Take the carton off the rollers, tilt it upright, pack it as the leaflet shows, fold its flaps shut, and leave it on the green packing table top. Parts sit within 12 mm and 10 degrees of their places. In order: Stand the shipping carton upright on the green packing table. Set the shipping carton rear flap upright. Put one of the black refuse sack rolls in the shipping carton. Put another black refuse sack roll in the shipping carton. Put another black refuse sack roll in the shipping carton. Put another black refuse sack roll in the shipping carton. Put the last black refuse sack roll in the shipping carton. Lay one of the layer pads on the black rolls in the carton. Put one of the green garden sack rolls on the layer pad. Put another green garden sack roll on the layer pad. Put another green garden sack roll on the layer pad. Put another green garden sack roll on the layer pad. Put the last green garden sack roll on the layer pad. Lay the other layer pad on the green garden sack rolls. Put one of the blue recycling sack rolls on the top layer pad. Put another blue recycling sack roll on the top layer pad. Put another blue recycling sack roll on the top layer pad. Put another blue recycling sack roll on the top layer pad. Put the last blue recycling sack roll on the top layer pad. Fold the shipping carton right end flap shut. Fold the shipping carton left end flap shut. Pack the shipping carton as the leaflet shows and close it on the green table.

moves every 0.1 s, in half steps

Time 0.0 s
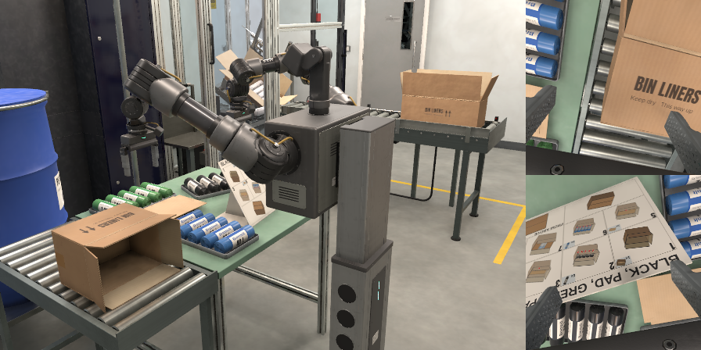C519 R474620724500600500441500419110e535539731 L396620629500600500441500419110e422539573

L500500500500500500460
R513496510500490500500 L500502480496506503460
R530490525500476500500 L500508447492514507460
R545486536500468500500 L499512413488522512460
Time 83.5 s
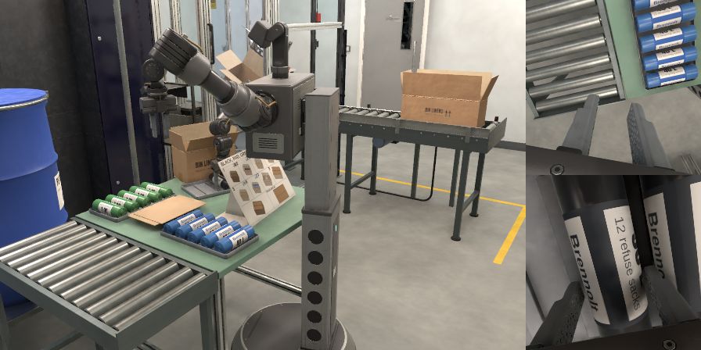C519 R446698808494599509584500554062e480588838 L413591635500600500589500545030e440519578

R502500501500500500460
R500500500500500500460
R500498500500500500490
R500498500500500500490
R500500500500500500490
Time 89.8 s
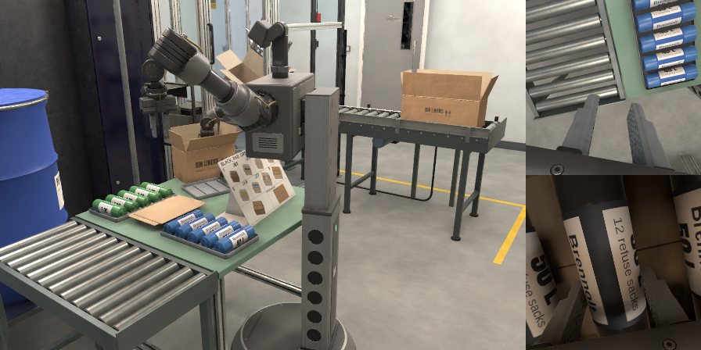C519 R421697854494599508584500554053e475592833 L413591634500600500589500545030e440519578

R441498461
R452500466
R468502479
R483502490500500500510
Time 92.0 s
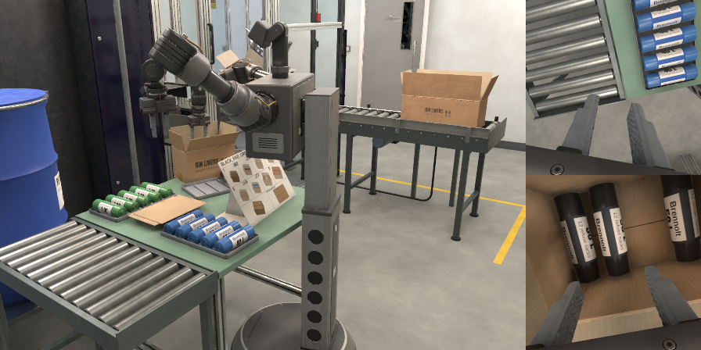C519 R415649846494599509583501555062e478559836 L413591635500600500589500545030e440519578

R544428424498492499500e539436511
R550448411498492499500e536444508
R554464404498492499500e527458504
R558488399499490497500e520480505
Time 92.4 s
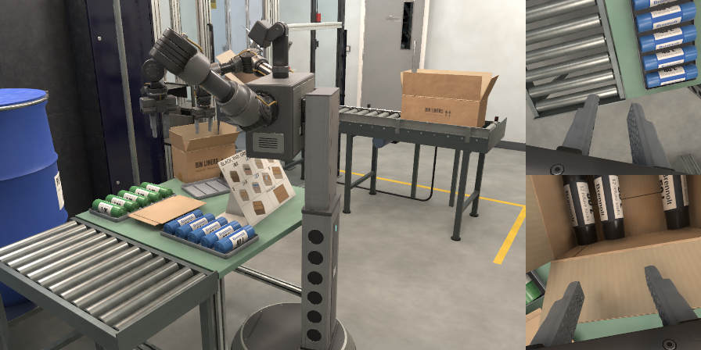C519 R425635828493599509580500560062e485548838 L413591634500600500589500545030e440519578

R558506399499490497500e508502506
R555532406499492497500e494522504
R550554413498492499500e481530498
R544578425498492499500
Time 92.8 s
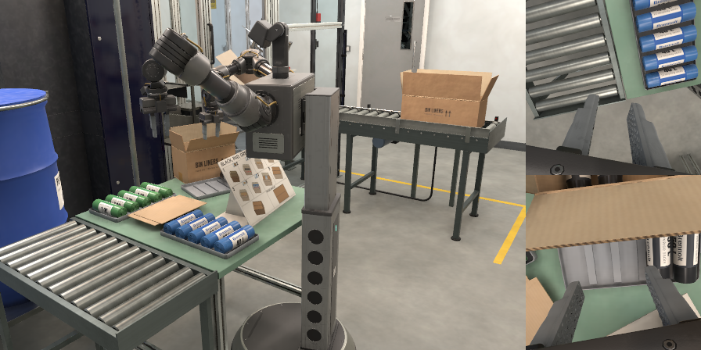C519 R435638811493599509577500564062e485551839 L413591634500600500589500545030e440519578

R536592437498494499500
R530602445498496499500
R527604451498496499500
R526602453500494500500
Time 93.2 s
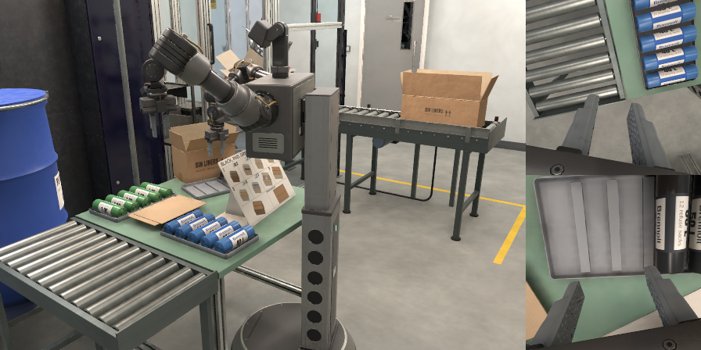C519 R442659798493599508574500567062e477563837 L413591634500600500589500545030e440519578

R528600454500494500500e464572479
R525590456e466566478
R521576464499498502500e477558483
R512546479499498502500
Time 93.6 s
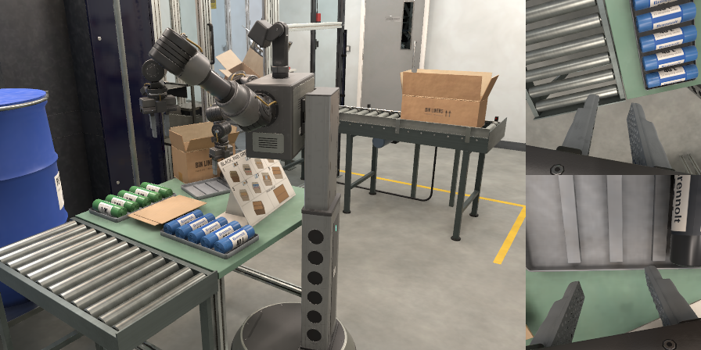C519 R447678789493599508572500570062e471577832 L413591634500600500589500545030e439519578

hold
R500502500
hold
hold
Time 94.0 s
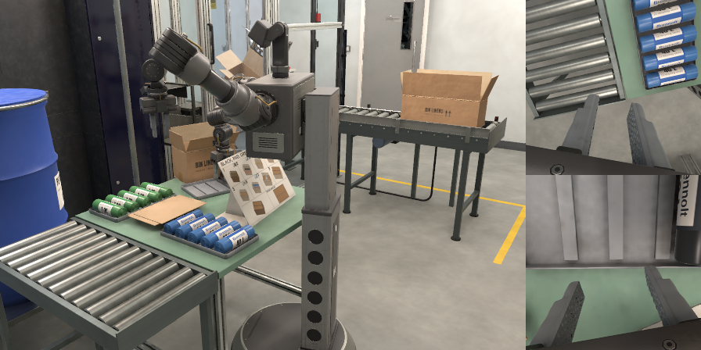C519 R448680788492599508571500570062e470579832 L413591635500600500589500545030e439519578

B500500495
B500500481
R502500501 B500500462
R503500504 L500498504 B500500447
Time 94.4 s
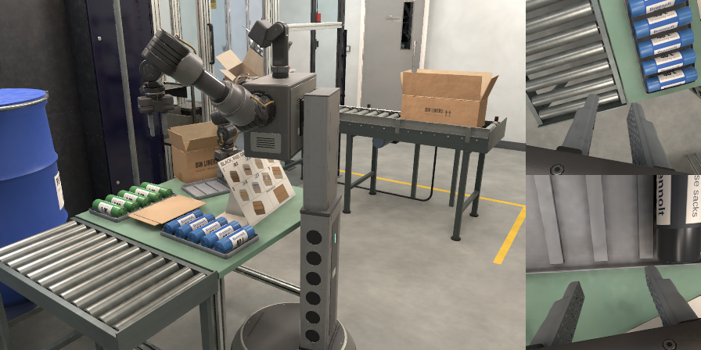C519 R454680793493599508576500565062e477579834 L409591642500600500592500539030e434519583

L500498509 B500500441
R503500504 B500500446
B500500460
R499498497 L501500494 B500500479
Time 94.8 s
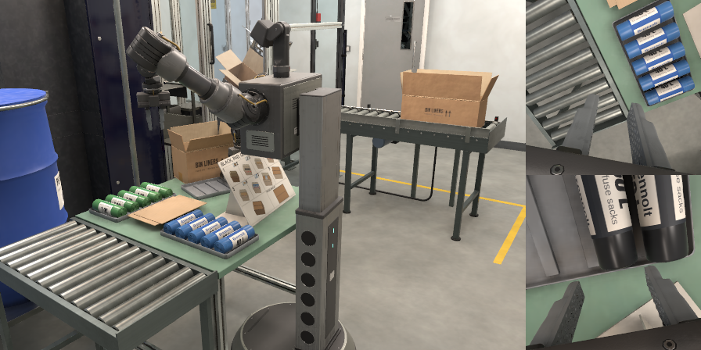C519 R469680803494599509584500554062e499579840 L404591660500600500597500526030e418519598

hold
R495498496 L499502493
R499500497
hold
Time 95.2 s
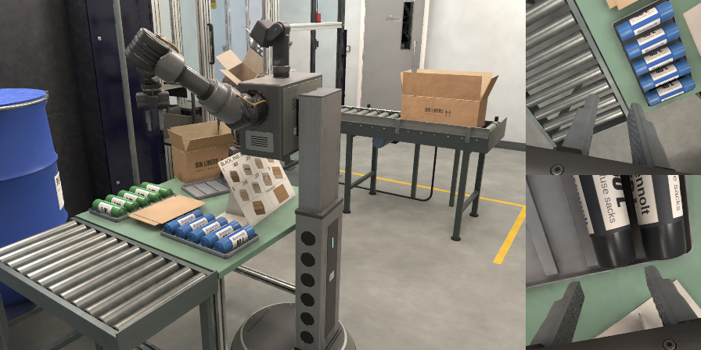C519 R469680803494599509584500554062e501579841 L404591659500600500597500526030e417519599

hold
hold
hold
hold
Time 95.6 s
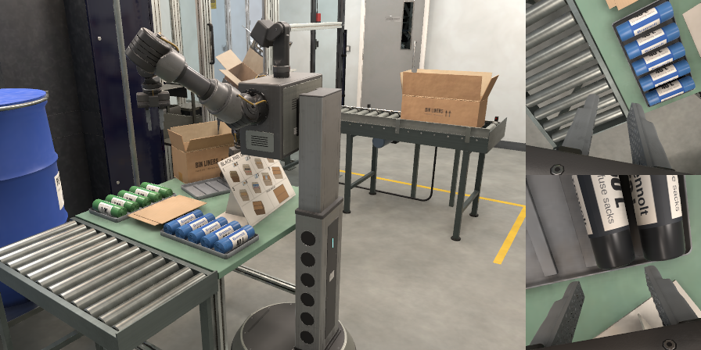C519 R469680803494599509584500554062e501579841 L404591660500600500597500526030e417519599

R491514515
R479528535
R474540547
R471542548500498500500
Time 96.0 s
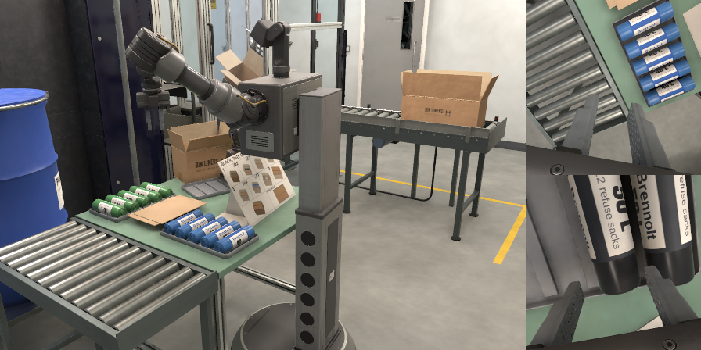C519 R465686810494599509584500554062e502582841 L404591660500600500597500526030e418519599

R471540544
R473540538
R479538530
R489538519
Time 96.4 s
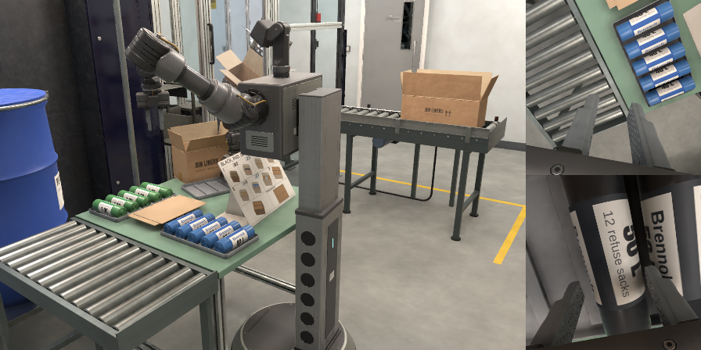C519 R460694817495599509584500554062e502587841 L404591660500600500597500526030e418519599

R496528509
R501522503
R500510500
hold
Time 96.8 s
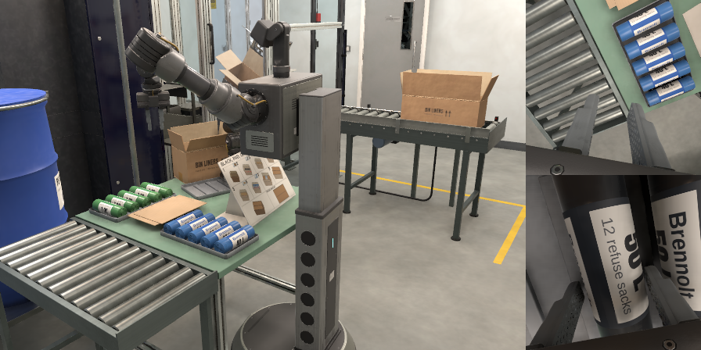C519 R460698817494599509584500554062e502590840 L404591660500600500597500526030e418519599

hold
R500500500500500500460
R500500500500500500460
R500500500500500500460
hold
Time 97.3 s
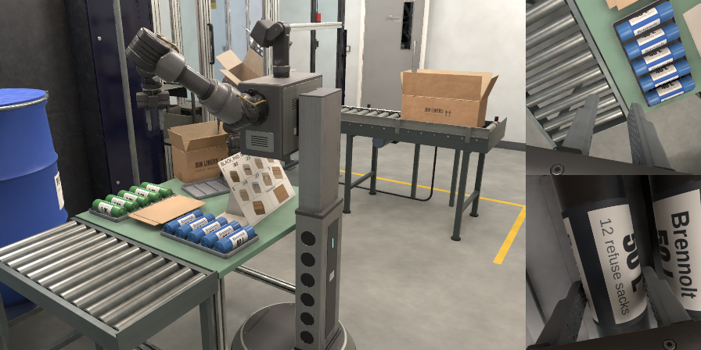C519 R460698817494599509584500554054e502590840 L404591660500600500597500526030e418519599

R500498500500500500490
R500498500500500500490
R500498500500500500490
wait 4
R500482500
R504466497
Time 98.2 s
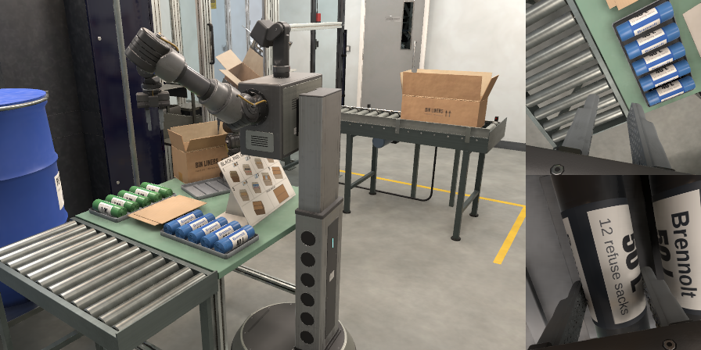C519 R460698817494599509584500554053e502590840 L404591660500600500597500526030e418519599

R513452482e503462508
R523448464
R533442449
R536438442
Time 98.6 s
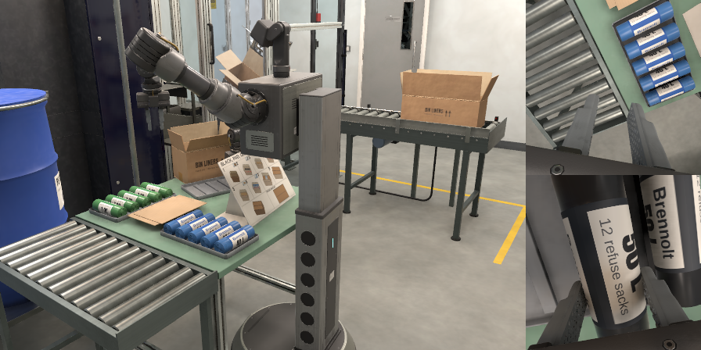C519 R464687811494599509584500554053e503583842 L404591660500600500597500526030e417519599

R530424450
R521408465
R510394483e502420501
R503388493e505410498
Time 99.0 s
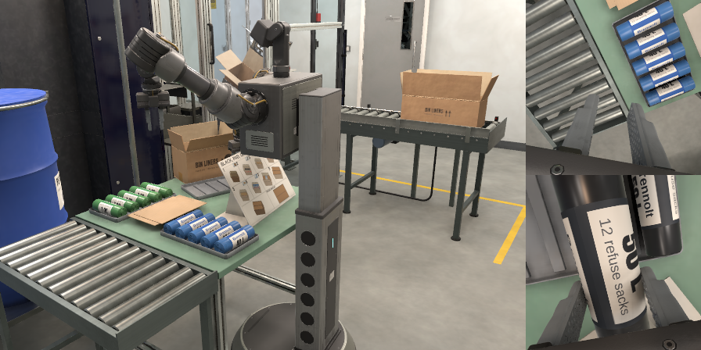C519 R469669804494599509584500554053e502571842 L404591660500600500597500526030e417519599

R501386498e514408498
R499384502e518398491
R496386505e524390487
R488388512e531400486
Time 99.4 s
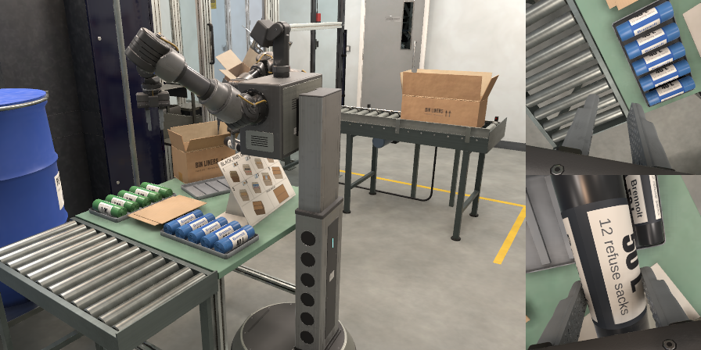C519 R469649804494599509584500554053e506551840 L404591660500600500597500526030e417519599

R471404533e535430492
R453426558e528460497
R437454579e513482500
R428474588e497494496
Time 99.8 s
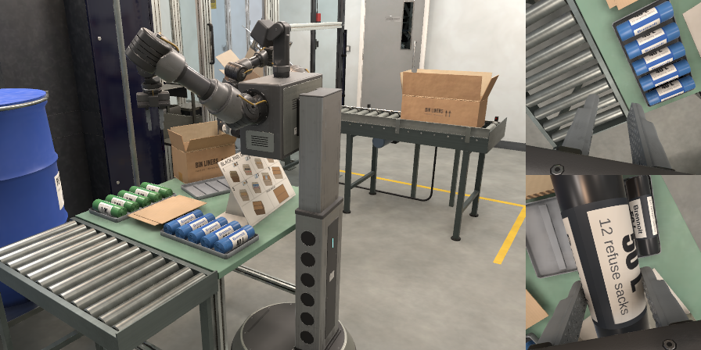C519 R461631814494599508584500554053e512541840 L404591660500600500597500526030e417519599

R427486590e485502493
R427486590e474504490
R428486588e466500484
R428484588e456502480
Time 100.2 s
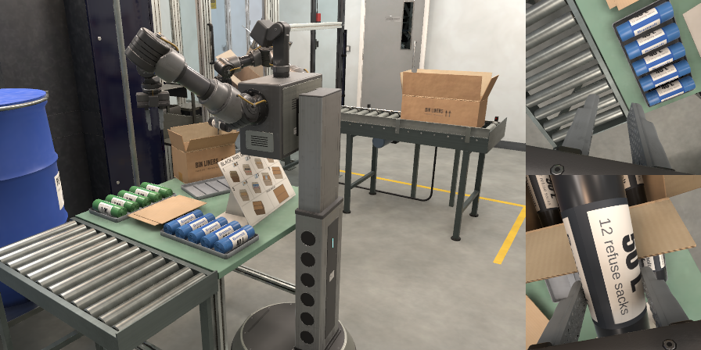C519 R446628832495600508584500554053e507541838 L404591660500600500597500526030e418519599

R428484588e446506473
R428486588e436508466
R434490580
R443490566
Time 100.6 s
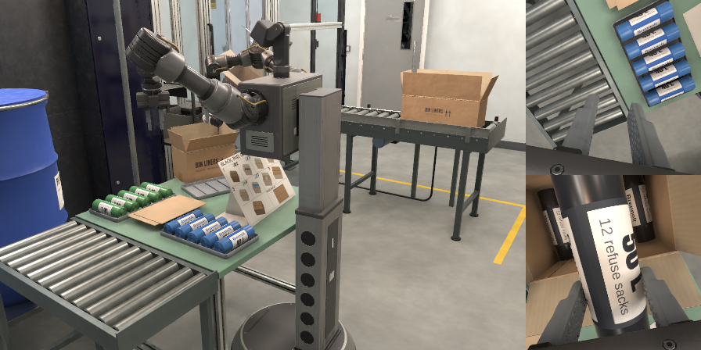C519 R432625849495600508584500554053e495543831 L404591660500600500597500526030e418519599

R466492539
R486496516
hold
hold
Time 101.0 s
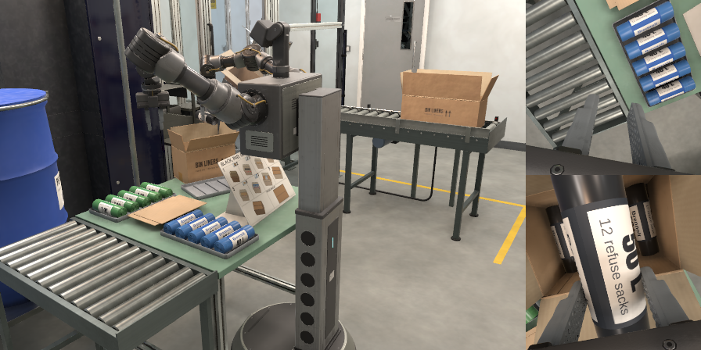C519 R428624854494599509584500554053e489544828 L404591660500600500597500526030e418519599

hold
R499530502
R499560506
R500588509
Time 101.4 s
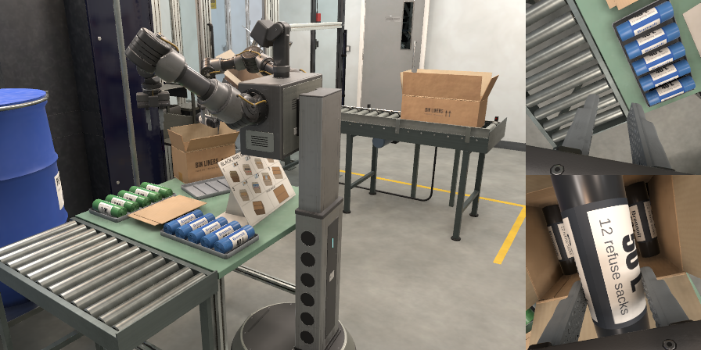C519 R428630855495599509584500554053e489548829 L404591660500600500597500526030e418519599

R497594512
R497598512
R494592513e482572500
R495594506
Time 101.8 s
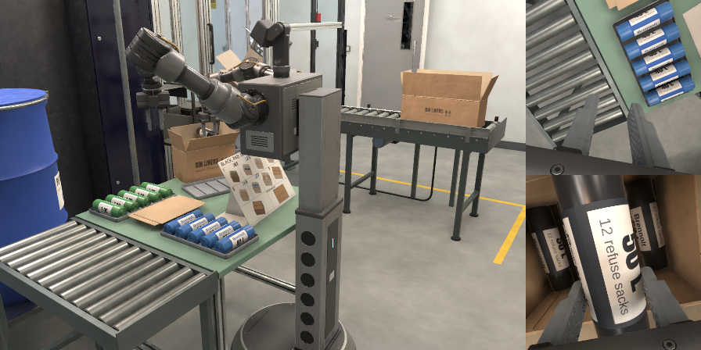C519 R427650857495600508584500554053e486561830 L404591660500600500597500526030e418519599

R496602503
R499606502
R501608503
R500608500
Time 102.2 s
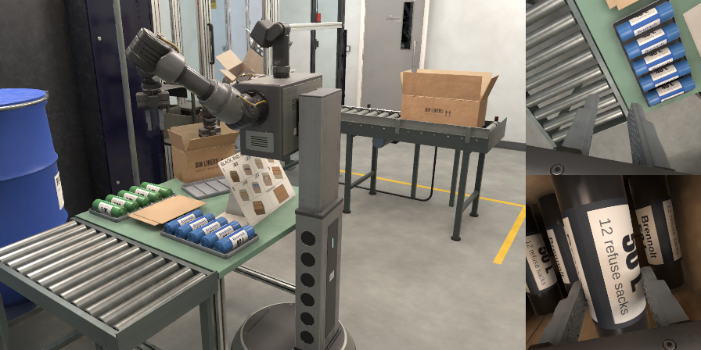C519 R427671858495599508584500554053e483577828 L404591660500600500597500526030e418519599

R501608498
R500596500e482590463
R500586500e479586455
R504564502e485566462
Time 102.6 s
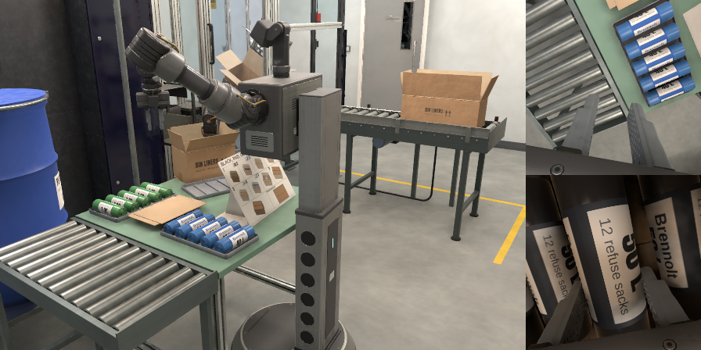C519 R427691858494600508584500554053e478595821 L404591660500600500597500526030e418519599

R508542506e494540480
R513522510e505518498
R515512509500500500510e511504510
R510502507500500500506e508498511
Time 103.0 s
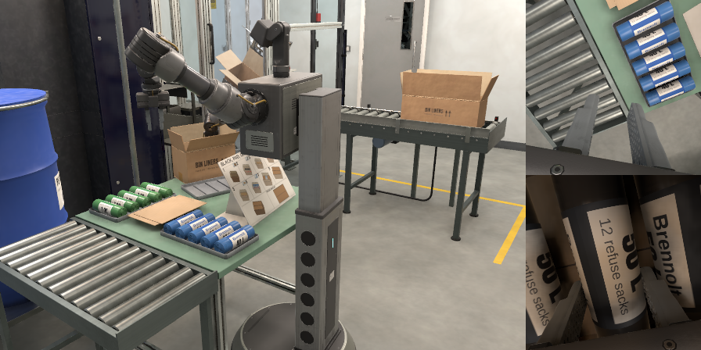C519 R429698859494599509584500554053e478600819 L404591660500600500597500526030e417519599

hold
hold
R500500500
hold
